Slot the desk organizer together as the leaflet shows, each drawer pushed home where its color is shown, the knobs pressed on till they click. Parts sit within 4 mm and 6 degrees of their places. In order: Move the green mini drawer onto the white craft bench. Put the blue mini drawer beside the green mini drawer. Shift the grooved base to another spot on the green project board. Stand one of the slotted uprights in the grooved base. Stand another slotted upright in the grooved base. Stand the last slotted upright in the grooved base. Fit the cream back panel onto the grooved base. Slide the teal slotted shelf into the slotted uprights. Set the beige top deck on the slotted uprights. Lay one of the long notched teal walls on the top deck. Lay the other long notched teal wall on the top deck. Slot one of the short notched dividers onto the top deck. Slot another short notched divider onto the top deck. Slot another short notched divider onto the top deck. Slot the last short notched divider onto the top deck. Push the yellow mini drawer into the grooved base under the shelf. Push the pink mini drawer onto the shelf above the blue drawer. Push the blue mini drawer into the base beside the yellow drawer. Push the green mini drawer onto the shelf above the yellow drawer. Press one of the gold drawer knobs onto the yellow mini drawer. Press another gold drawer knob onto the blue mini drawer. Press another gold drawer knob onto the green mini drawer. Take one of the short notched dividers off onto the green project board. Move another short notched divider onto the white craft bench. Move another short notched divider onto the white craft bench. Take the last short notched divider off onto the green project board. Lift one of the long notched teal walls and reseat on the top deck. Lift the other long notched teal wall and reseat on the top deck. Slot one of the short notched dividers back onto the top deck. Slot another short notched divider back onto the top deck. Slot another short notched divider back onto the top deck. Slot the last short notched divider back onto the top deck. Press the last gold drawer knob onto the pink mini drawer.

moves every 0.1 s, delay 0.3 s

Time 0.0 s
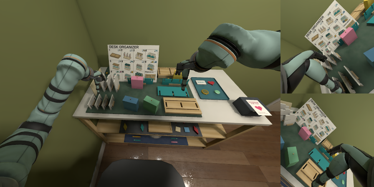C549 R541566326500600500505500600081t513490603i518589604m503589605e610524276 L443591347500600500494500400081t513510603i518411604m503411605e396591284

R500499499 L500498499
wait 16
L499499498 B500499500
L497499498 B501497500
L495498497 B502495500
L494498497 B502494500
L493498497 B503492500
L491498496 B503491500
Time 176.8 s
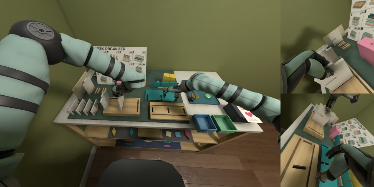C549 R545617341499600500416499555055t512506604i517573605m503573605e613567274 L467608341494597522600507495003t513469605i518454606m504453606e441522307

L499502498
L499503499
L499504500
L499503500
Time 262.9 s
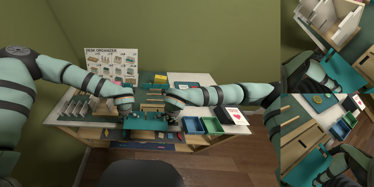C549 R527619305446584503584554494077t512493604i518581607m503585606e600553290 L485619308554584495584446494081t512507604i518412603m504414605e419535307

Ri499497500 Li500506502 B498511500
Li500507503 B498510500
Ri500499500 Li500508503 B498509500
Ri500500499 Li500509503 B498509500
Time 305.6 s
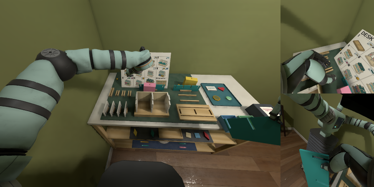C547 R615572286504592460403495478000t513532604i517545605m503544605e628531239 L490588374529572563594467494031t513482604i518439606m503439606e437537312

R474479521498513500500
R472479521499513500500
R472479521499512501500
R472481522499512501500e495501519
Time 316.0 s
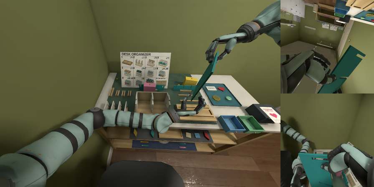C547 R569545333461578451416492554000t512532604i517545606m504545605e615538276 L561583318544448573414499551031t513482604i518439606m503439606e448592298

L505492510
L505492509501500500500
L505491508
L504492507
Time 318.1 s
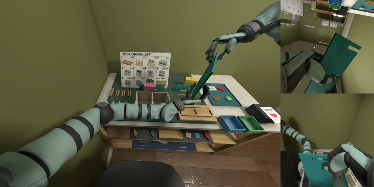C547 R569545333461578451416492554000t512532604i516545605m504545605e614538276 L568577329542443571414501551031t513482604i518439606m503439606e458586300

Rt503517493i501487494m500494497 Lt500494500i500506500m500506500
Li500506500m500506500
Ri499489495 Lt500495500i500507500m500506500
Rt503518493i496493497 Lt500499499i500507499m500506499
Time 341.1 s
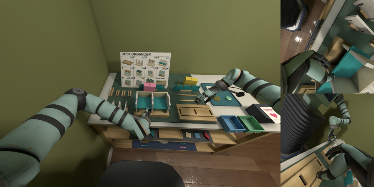C547 R592615335486599494403485481049t512508604i518570606m503570605e617560273 L510629329532509594495401511023t512478604i518443605m503443605e434573309

R492494495500483500500i500502500 L499479489492500501500t501503500i500498500m500498500
R493494494499483500500t500496500i500503500m500504500 L500478492491499500500t500507500i500493500m500493500e499478505
R493494494499484499500 L500477494490499500500t500502500i500498500m500498500
R494494494500484499500t500497500i500503500m500503500 L502475495490500500500t500507500i500493500m500493500
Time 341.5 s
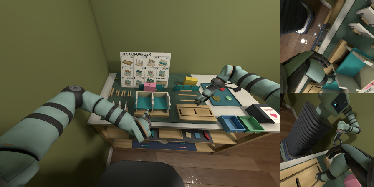C547 R589612333488599491411486457056t512505605i518574606m503574605e613558278 L509623322532519593496402521033t513484604i518438605m503438605e433570310

R495495494500483500500t500497500i500503500m500503500 L503474496490500500500t500502500i500498500m501498500
R495495494500484500500i500503500 L502474497490500501500t500507500i500493500m501493500
R495496494500485500500t500497500i500503500m500503500 L502476498490500500500t500502500i500498500m500498500
R496496495500487500500m500502500 L502479500492500500500t500507500i500494500m500494500
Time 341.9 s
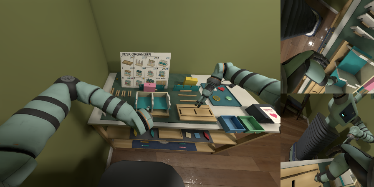C547 R587611331492599488425486436063t512502605i518577606m503577605e609555283 L510614319531532589497406535044t513489604i518432605m503432605e433560312

R496496496500489499500 L501483500494500500500t500502500i500499500m500499500
R497497497500492499500 L500488499495500500500t500507500i500494500m500494500
R498497498500495500500 L499491499497500500500t500508500i500493500m500493500
R498498498 L499495499t500507500i500493500m500493500
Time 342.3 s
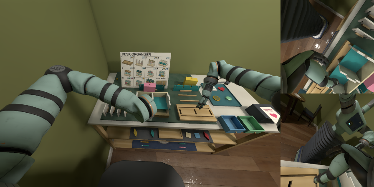C547 R586610329494599486440486421070t512498605i518580606m503580605e607552286 L511605319531544584498412547054t512494604i518427605m503427605e432550312

hold
hold
hold
B500499500
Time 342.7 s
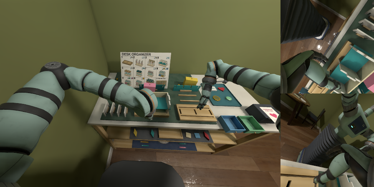C547 R585609329495599486446486417070t512498605i518580606m503580605e605551287 L511602319531548582498414551069t512502604i518420606m503420605e431547312

B501493500
B504482500
B507469500
B509457500
B511448501
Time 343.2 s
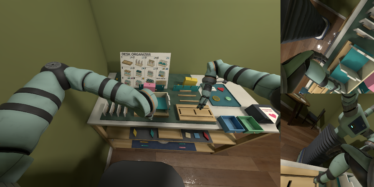C547 R586609329496599486445486417070t512498605i518580606m503580605e606551287 L512602319531547582497414551070t512502604i518419606m504419605e432547312

B512442501
B512440500
B512442500
B512445500
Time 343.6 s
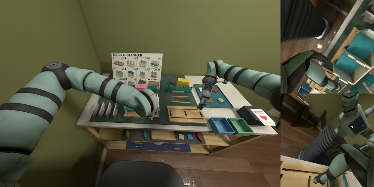C547 R586609329495599486445486417070t512498605i518580606m503580605e603551286 L512602319531548582498414551070t512502604i518419606m504419605e429547312

B510452500
B508462500
B505474500
B502487500
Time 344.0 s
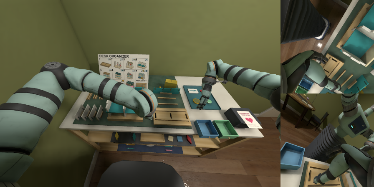C547 R585609329495599486445486417070t512498605i518580606m503580605e605551287 L511602319531548582498414551070t512502604i518419606m504419605e430547312

hold
hold
hold
hold
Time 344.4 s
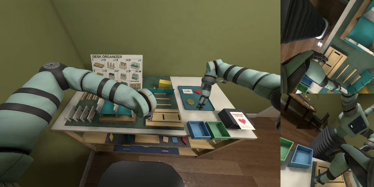C547 R584610329495599486446485417070t512498605i518580606m503580605e603550286 L510602318531548582498414551070t512502604i518419606m504419605e428547312

hold
hold
hold
hold
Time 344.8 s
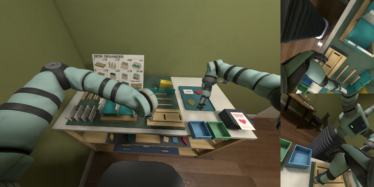C547 R585609329495599486445486417070t512498605i518580606m503580605e606551287 L512602319531548582497414551070t512502604i518419606m504419605e432547312

hold
hold
L501498500
L504497501501500497500
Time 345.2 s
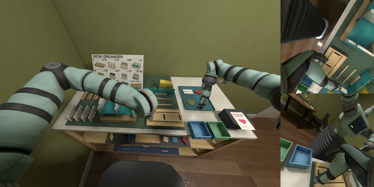C547 R585609329495599486445486417070t512498605i518580606m503580605e605551287 L511602319531548582498414551070t512502604i518419606m504419605e431547312

L508496504502499493500e499501500
L513494507503499490500e500498500
L518490510504499486500e501499500
L523487513505500482500e500500500
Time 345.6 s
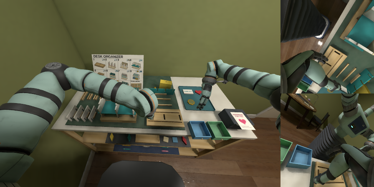C547 R585609329495599486445486417070t512498605i518580606m503580605e605551287 L513602319532546583495414550070t512502604i518419606m504419605e431548312

L528483514506502479500e500500500
L532478513508505477500e500500500
L534473511509509475500e500500500
L535470507509513475500e499499500
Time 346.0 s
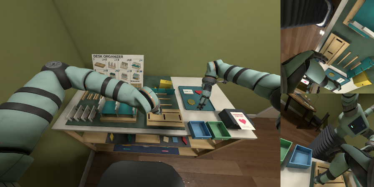C547 R585609329495599486445486417070t512498605i518580606m503580605e605551287 L523597325540533585474414545070t512502604i518419606m504419605e432547312

L534468500509518476500e500499500
L532469492510523479500e500500500
L527474484511527483500e500500500
L522481476512531488500e501499500
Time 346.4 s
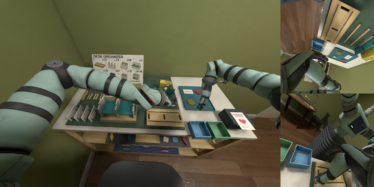C547 R585609329495599486445486417070t512498605i518580606m503580605e605551287 L539585329560505580451423541070t512502604i518419606m504419605e433546312

L515492470512534495500e502500500
L507506467513535503500e504500500
L500520468514535510500e507499501
L492534472515535519500e511500501
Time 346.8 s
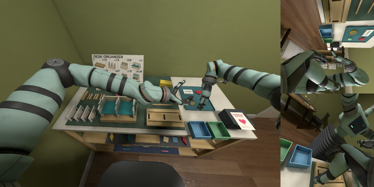C547 R585609329495599486445486417070t512498605i518580606m503580605e605551287 L551575320585479548454427551070t512502604i518419606m504419605e434544312

L485543479516533526500e515499500
L477548490517528531500e519496499
L471549502517523534500e522496499
L467545512518518536500e524497499
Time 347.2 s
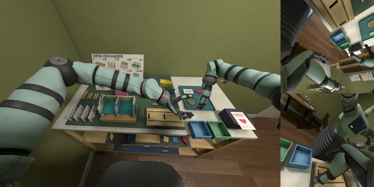C547 R585609329495599486445486417070t512498605i518580606m503580605e606551287 L550586306600494495497412547070t512502604i518419606m504419605e437543312

L465537521518513536500e524496498
L465526527517508535500e524496497
L466516529517504532500e522496497
L469509528516500528500e520497497
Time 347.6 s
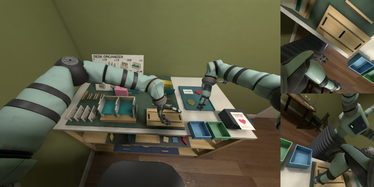C547 R585609329495599486445486417070t512498605i518580606m503580605e605551287 L537609308583546470552416516070t512502604i518419606m504419605e445542312

L473503526515498524500e518498497
L478498522513497520500e516498496
L482496517510497516500e513499497
L487496511508498512500e510500498
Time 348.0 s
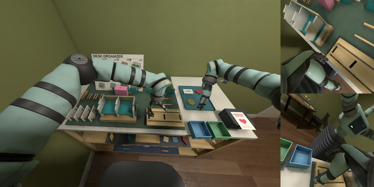C547 R585609329495599486445486417070t512498605i518580606m503580605e605550286 L522617321553583482584445496070t512502604i518419606m504419605e452540311

L492497507505498507500e507502499
L496497503503499503500
hold
L499499498
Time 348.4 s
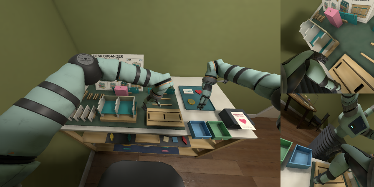C547 R585609329495599486445486417070t512498605i518580606m503580605e605550287 L515616329535593496593464493070t512502604i518419606m504419605e457539309

hold
hold
hold
R498499499501498500500
R497499498501496500500i500501500 L498499499t500499500
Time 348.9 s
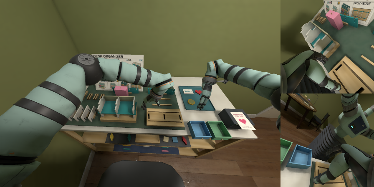C547 R585609329495599486445486417070t512498605i518580606m503580605e605550287 L515616329534594498594466493070t512502604i518419606m504419605e458539309

R497499498502494501500i499500500 L498500499i500501500m500501500
R496500498502491502500t501501500i499498500m500499500 L498501499500500499500t500498500
R495501497503488502500t501504500i500498500 L498501499t500495501i500502500m500502500
R494501497504486502500t500502500i500499500m500498500 L498501499t500499500
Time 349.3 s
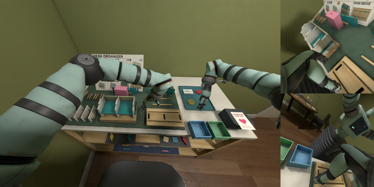C547 R585609329495599487449486415070t512498605i518581606m503580605e605550287 L515616329534594498594466493070t513502604i518419606m504419605e458539309

R494501497505485502500t500502500i500499500 L498502499500500499500t500497500
R494501497505484503500t500507500i500496500m500496500 L498502499t500493500i500504500m500502500
R494502497504483503500t500501500i500501500m500499500 L498502499500500499500t500499500i500501500m500501500
R494502497504483502500t500505500i500498500m500498500 L498503499t500495500i500504500m500503500
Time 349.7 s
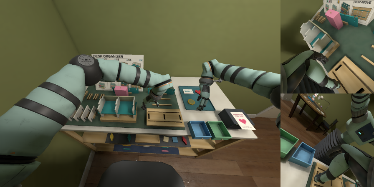C547 R583610329494599491466490406066t513501605i518579606m503579605e604549287 L515618329535594497593465493065t513499605i518421606m504421605e457540309

R494502498505484502500t500498500i500499500 L497503499500500499500t500503500i500500499m500501500
R494502498505484503500t500499500i500499500 L497502499t500502500i500501500m500502500
R494502497505484503500i500499500 L498501499500500499500
R494502497504484503500m500499500 L498501499i500501500m499500500
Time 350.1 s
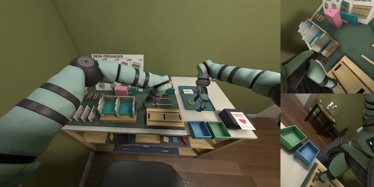C547 R581612328492600496492496400060t513505605i518577606m503577605e604547288 L514619330536593497593464493058t513495605i518425605m504423605e456541310

R493502497504484503500t500503500 L497502499500500499500t500496500i500504500m500501500
R493502498505484502500t500507500i500497500m500497500 L497502499t500499500i500501500m500502500
R494502498505484502500t500499500i500501500m500499500 L498502499500500499500t500498500i500502500
R494502498504484503500t500504500i500497500m500497500 L498502499t500494500i500505500m500504500
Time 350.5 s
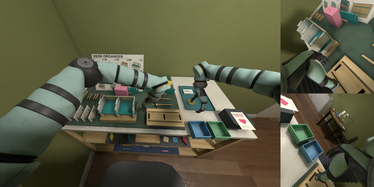C547 R578614328487599501517503401060t513503605i518576606m503576605e604546288 L514621330537593497593463493059t513497605i518425605m503424605e455542310

R494503498504484503500t500498500i500499500m500499500 L498502499500500499500t500500499i500501500m500501500
R494503498505483503500 L498502499t500501500i500499500
R494503498505483503500i500499500 L499503499i500497500
R494504498505484503500 L499503499t500501500
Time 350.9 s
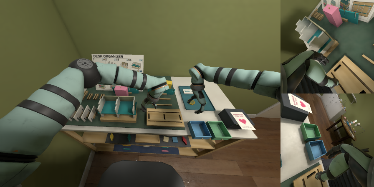C547 R576616328483598504540511409054t513507605i518574606m503573605e605545287 L513622330538592497592462493051t513492605i518429605m503427605e454544310

R494505498505484502500 L498503499
R494506498504484502500 L498503499
R493506498504484503500 L499503499
R493506498505484503500 L499503499
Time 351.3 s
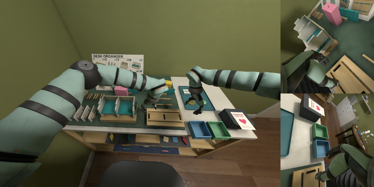C547 R573618327477597506561519423055t513506605i517573606m503573605e606545286 L513624330538592497592461493055t513494605i518427605m503427605e454545311

R494506498505484503500 L499503499
R494506497504484503500 L499503499
R494506498505484502500 L499503499
R494506499505484503500 L499503499
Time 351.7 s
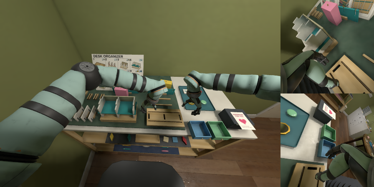C547 R571622327472596507577527443055t513505605i517573606m503573605e607545285 L513626330538592497592461493055t513494604i518427605m503427605e454546311

R493506499504484503500 L499503499
R493506498505484503500 L499503499
R494507498505485502500 L499504499
R494508499504487502500 L500506498
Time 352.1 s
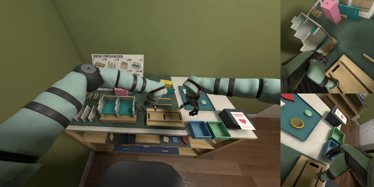C547 R568625327466594505588533465055t513505605i517573606m503573605e608546284 L513628330538592497592461493055t513494604i518427605m503427605e455548311

R494510499503490502500 L500508499
R496512499502492501500 L499509500
R497511499501495501500 L499509499
R497510498501498501500 L498508498
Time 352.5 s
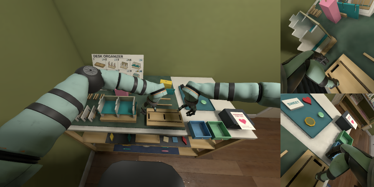C547 R565629327462593504592538487055t513505605i517573606m503573605e609548283 L513631330538592497592461493055t513494604i518427605m503427605e455549311

R498507497 L498505498
R499504498 L499503499
R499501499
L499499499
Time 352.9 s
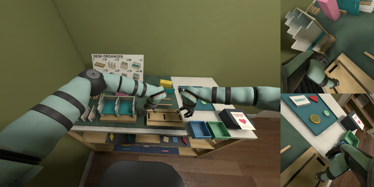C547 R564635326461592503592539494055t513505605i517573606m503573605e609551283 L513636330538592497592461493055t513494604i518427605m503427605e456553310

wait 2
R499501499 L499501499
R500505500 L499505499
R499507500 L499506498
R498506499 L500506498
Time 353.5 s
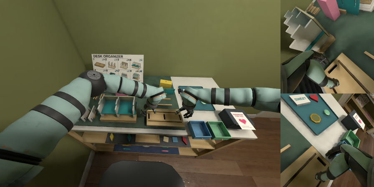C547 R564636326461592503592539494055t513505605i517573606m503573605e609552283 L513636330538592497592461493055t513494604i518427605m503427605e456553310

R498505499 L500505499
R499505499 L500504499
R498504499 L501503498
R497503499 L501502499
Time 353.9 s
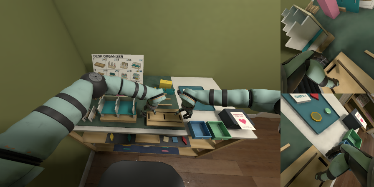C547 R564639326461592503592539494055t513505605i517573606m503573605e608554284 L513639330538592497592461493055t513494604i518427605m503427605e457556310

L500501499
hold
hold
hold
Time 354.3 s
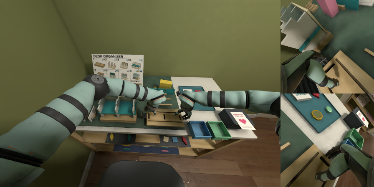C547 R564641326461592503592539494055t513505605i517573606m503573605e607556285 L514641330538592497592461493055t513494604i518427605m503427605e458557309

R498498499 L500498500
R497498499 L501499499
R496498499 L503499499
R495499499 L503499499
R495499499 L503499498
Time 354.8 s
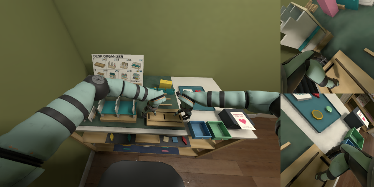C547 R563641326461592503592539494055t513505605i517573606m503573605e607556285 L514642330538592497592461493055t513494604i518427605m503427605e458557309

Ri500498500 L503499498i500503500m500503500
R496499499m500497500
Ri500496500m500496500 L502499499i500505500m500505500
R496499499i500495500m500495500 Li500506501m500506500
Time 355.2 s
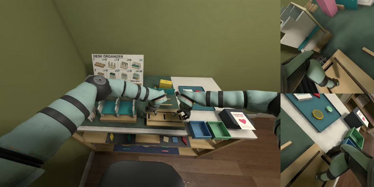C547 R562641327461592503592539494058t513505605i518575605m503576605e607556285 L515642330538592497592462493058t513494604i518424605m503424605e460558309

Ri500494500
R495499499m500494500 L503499498i500507501m500507500
Ri500493500m500493500 Li500508500m500508500
Ri500492500m500492500 Li500509500
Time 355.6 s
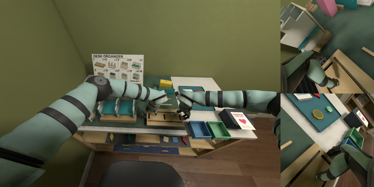C547 R562641327462592503592538494059t513505605i518576605m503576605e607556286 L516642330538593497592462493058t513494604i518423605m503423605e460558309

Li500510500m500510500
Ri500491500m500491500 Li500510500
R495499500i500490500m500490500 Li500511500m501511499
Li500511500
Ri500489501m500489500 Li500512500m500512499
hold
Ri500488500m500488499 Li500513500m500512499
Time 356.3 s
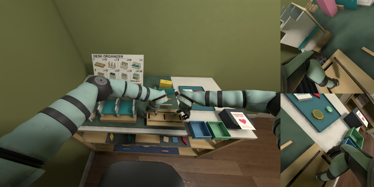C547 R562641327462592503592538493058t513505605i518576605m503576605e606556286 L516642330537593497592462493058t513494604i518424605m504424605e461558309

Ri500488500 Lm500513499
Ri500488500m500488499 Li500514500
R494498499i500488500m500487499 Lm500514499
R495497499i500487500 L503497498i499514500
R495497499 L503496498i499514500m500514499
R494496499i500487500m501487499 L503495498
R494494499i499486500m501486499 L503495498
R494493499m500486498 L503494498i500513500
R494492499i499486499m500486498 L503492498m500513498
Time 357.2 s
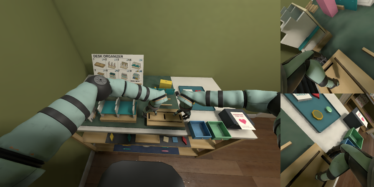C547 R562641326462592503592538493057t513505605i518575605m503575605e606556285 L515641329537593497592462493056t513494604i518426605m503426605e460557308

R495491500 L503492498500500498500
R495491500 L503492498
R494492499 L503492498i499513499
R494493499 L503492498m501513498
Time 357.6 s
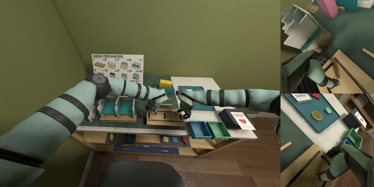C547 R562639326462592503592538493056t513505605i518574605m503574605e607554285 L515639330537593497592462493055t513494604i518426606m503426606e459556309

R495494499 L503493498
R495495499 L504495498
R494496500i500489500 Li500512499
L503497498m500511498
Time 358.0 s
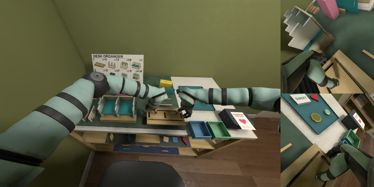C547 R563636326462592503592538493055t513505605i517572605m504572605e608552285 L515637330538593497592462494054t513494604i517427605m503427605e458554309

Rm500489499
R494498499 Li500511499
Rm500490499
R495497499i500489500 Li500510500m500510499
